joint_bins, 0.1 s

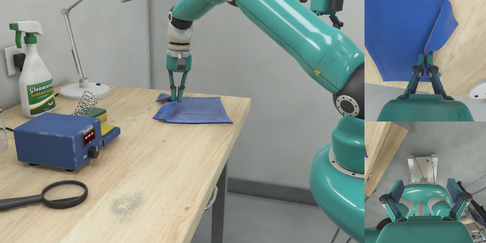R joints -33 20 99 -17 73 40, 407 -51 1087, 0 0 -100, 0 -100 0, 96. L joints 7 45 70 -25 64 -22, 596 318 925, 2 5 -100, 43 90 5, 4. Torso joints 541. Camera -407 833 1270, 83 -44 -35, -47 -88 0

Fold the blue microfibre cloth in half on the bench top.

128 128 128 128 128 128 255 127 127 131 126 126 131 1 128
